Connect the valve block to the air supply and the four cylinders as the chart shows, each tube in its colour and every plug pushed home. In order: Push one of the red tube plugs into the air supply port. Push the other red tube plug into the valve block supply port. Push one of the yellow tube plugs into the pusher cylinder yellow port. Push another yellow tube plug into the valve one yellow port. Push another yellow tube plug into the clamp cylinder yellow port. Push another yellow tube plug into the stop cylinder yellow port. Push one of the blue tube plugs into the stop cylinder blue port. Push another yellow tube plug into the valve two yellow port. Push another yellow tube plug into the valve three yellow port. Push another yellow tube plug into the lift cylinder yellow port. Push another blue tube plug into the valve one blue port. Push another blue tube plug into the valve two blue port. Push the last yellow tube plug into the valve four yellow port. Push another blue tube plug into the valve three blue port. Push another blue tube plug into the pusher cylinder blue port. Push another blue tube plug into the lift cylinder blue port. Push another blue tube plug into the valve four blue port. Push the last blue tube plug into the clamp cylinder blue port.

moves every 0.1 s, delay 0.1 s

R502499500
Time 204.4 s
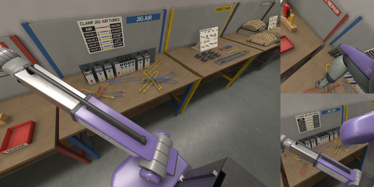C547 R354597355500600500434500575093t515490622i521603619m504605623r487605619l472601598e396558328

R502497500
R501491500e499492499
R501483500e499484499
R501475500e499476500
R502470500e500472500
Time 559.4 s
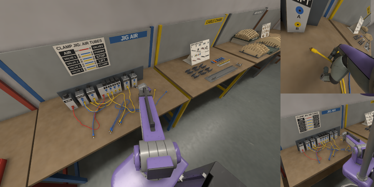C547 R512697437494600504550500587012t517526604i517569605m507536587r491531578l482532571e507642385

R501497509500497500500
R501495519500494500500
R502495529500491500500
R502497532500490500500
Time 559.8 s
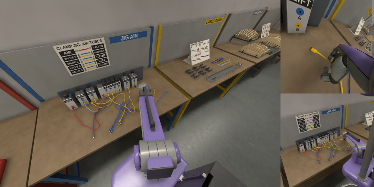C547 R513696441494600503546500589012t517526604i517569605m507536587r491531578l482532571e508641390

R502500528500491500500
R502503521501493500500
R501503511
hold
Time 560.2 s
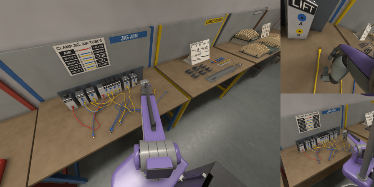C547 R513697451494600502536500593012t517526604i517569605m507536587r491531578l482532571e511642398

hold
hold
hold
hold
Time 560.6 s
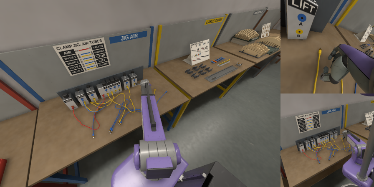C547 R513697451494600503536500593012t517526604i517569605m507536587r491531578l482532571e511642398

hold
hold
hold
hold
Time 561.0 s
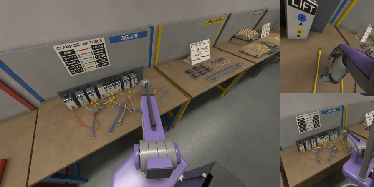C547 R513697451494600503536499593012t517526604i517569605m507536587r491531578l482532571e511642398

hold
R499499501500505501500
R499499502499511503500
R498499503499518504500
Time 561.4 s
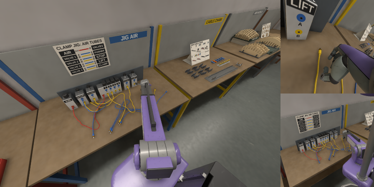C547 R513697452492600503541500591012t517526604i517569605m507536587r491531578l482532571e510642399

R498499504500523505500
R497498505500526505500
R497498505501528505500
R497497506501528505500
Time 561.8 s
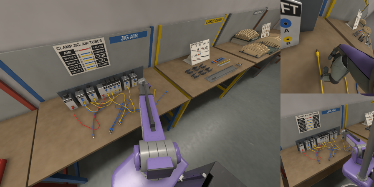C547 R512696454487599506567504574012t517526604i517569605m507536587r491531578l482532571e505642403

R497498506501529505500
R497498506502529505500
R496499505502529504500
R497500505503528504500
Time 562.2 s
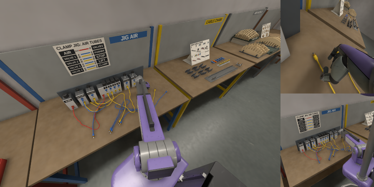C547 R511696456484598514589508544012t517526604i517569605m507536587r491531578l482532571e498641409

R497501506503528504500
R497502505503526504500
R497502505503522503500
R498501503502517502500
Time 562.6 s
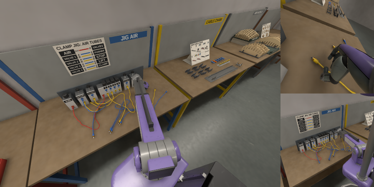C547 R509697459486596523599512512012t517526604i517569605m507536587r491531578l482532571e494642416

R499500502501512501500
R500500501501507500500
hold
hold
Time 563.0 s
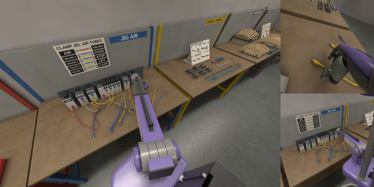C547 R509697460488596526599512501012t517526604i517569605m507536587r491531578l482532571e492643418

hold
R500500500
R500504505
R500509511
R500515517
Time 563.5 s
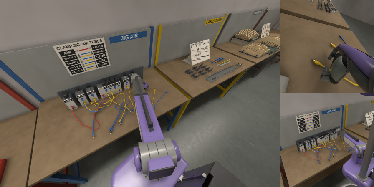C547 R509699461488596526599512501012t517526604i517569605m507536587r491531578l482532571e492644420

R500518519
R501519515
R501518510
R501514505500500501500
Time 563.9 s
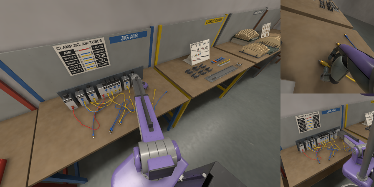C547 R509706467488596526599512501012t517526604i517569605m507536587r491531578l482532571e492650426

R500511503
R500507500
Ri500501501
R499502499
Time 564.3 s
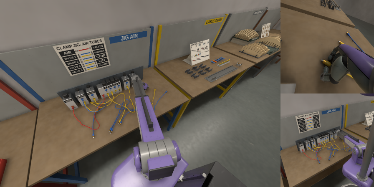C547 R509708468488596526599512501011t517526604i518567603m507536587r491531578l482532571e492653427

R499501499i499502503
Ri499503503
hold
Ri499503503
hold
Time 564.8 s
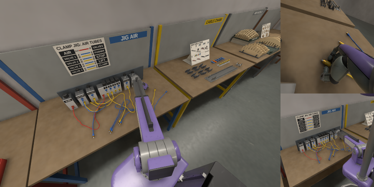C547 R509708468488596526599512501011t517526604i518568604m507536587r491531578l482532571e492652427

hold
Ri499503503
Ri498504503
hold
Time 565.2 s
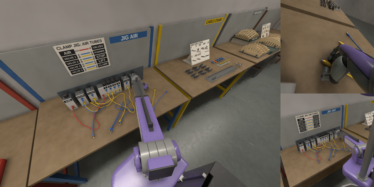C547 R509708468488596526599512501011t517526604i518568605m507536587r491531578l482532571e492652427

Rt501503500i500498501
R500505498t501505500i501495500m499500500
R500506497
Rt500504500i500496500
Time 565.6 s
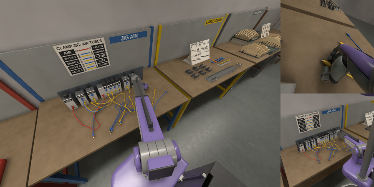C547 R510708468488596526599512501006t518529604i518564604m506536587r491531578l482532571e492653427

Ri500496500
Rt500502500i500497501
Rt500502500i500497501
Rt500499499i500501501
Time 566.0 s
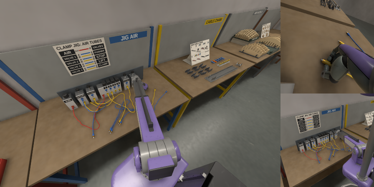C547 R510709468488596526599512501000t518532604i519559603m506536587r491531578l482532571e492653427

Rt501506497i501496499m500499498r500499498l501500498
Rt501512494i502491495m501498496r500499496l502499496
Rt502516492i503487492m501498496
Rm500498496r500499496l502499496
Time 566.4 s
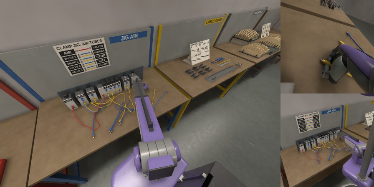C547 R509709468487596526599513501000t518534603i520557602m506535584r492531576l482531568e492653426

Rt502516492i503486492m500498496r500499496l502500496
R500500500m500498496r500499496l501499496
R500495500i503486491m500499496r500499496l501499496
R501489498499499499500t501515491m500499496r500499496l501499496
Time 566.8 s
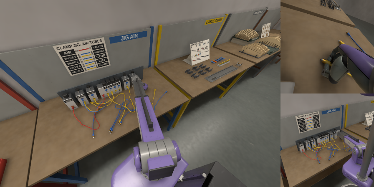C547 R509709468487596526599513501000t518536604i519558603m507533579r492529572l483530563e492653427

R502486490497495497500t501513491i503486491m500499496r500499496
R503487480494491494500t501508494i502490495m500499496r500499496l501500498
R503491471491488492500t500506496i501493496m500499496r500499496l500501498
R503495466490486490500t501507495i501491495m500500496r500500496
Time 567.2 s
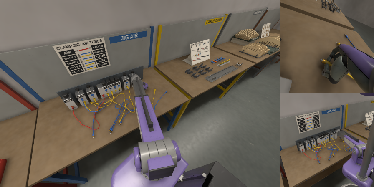C547 R510705463490597521599508508000t518536604i520558604m507532575r492528568l484530559e492649421

R503500467490486490500t501508494i501489493
R502505472492488491500t501510493i502488492m500501498r500500497l500501499
R501511482495493494500t501512492i503487491m500501498r500500497
R501514491t501513491i502485490
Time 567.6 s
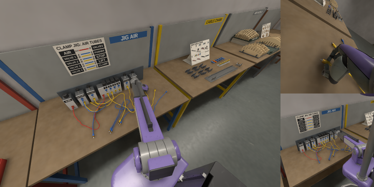C547 R511705451500600508597498524000t518536604i521558603m507532571r492528565l483531557e490651412

R501510498t502515490i501484489r500501498
Rt502510493i501488492
Rt502505497i500492496
Rt502507496i500491495
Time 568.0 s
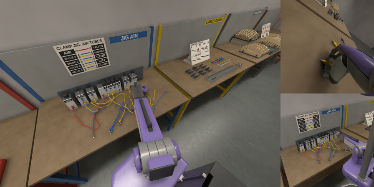C547 R512709450501600508597497525000t517536604i521558603m507533570r492529564l483531556e490653412

Rt502509494i500489493
Rt502511493i503487492
Rt502512492i503486491
Rt502514491i503485489
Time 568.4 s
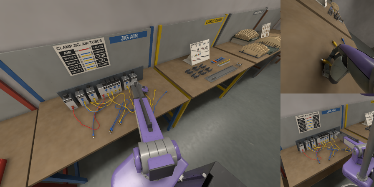C547 R512709450501600508597497525000t518536604i519558603m507533570r492529564l483531556e490653412

Rt501507496i502492495
Rt500500501i500500501r500499500
Rt500499500i500501500r500499500
Rr500500499
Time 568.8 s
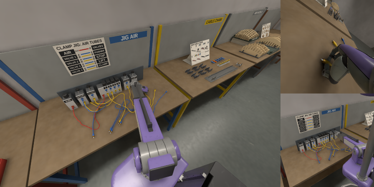C547 R512709450501600508597497525000t517536605i519559604m507533570r492528564l483531556e490653412

Rt500498500i500500499r500501500
Ri499501500
Rt500494501i499505501m500500501l500500501
Rt500490500i498509501m500501508r499500503l500500502
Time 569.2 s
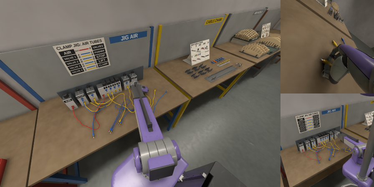C547 R512709450501600507597497525000t517534604i519561604m507533570r493529565l483531556e490653412

R500500499t499490500i498509501m500502511r499499506l499500507
Rt499491501i499504501m500502509r499501509l500500510
Rt500494501m500503505l500500506
Rt501498501m499502507r500503507l500501509
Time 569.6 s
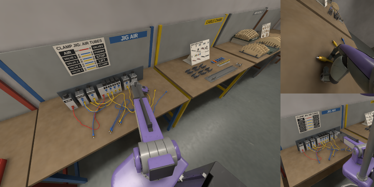C547 R512709450501600507597497525012t517525603i517569605m507534580r492529572l482531564e490653412

Rt501505499i501496498m500501505r500501503l500501505
Rt501510497i502491496m500499499r500500498l501500500
Rt501514496i502487494m500498496l502499496
Ri501490496r500499496
